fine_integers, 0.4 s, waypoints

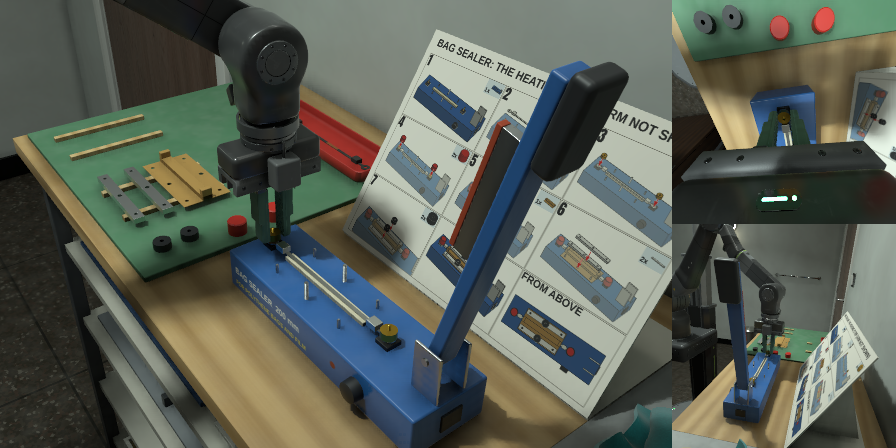R 161 524 81, 0 0 -100, -2 100 0, 17. Base. Camera 816 198 571, -70 45 -55, 53 85 1
16128,52382,8135,330,-31382,-34,1743,0,0,0

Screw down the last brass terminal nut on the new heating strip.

16059,52403,8185,-12563,-28735,31,44,2,4,2
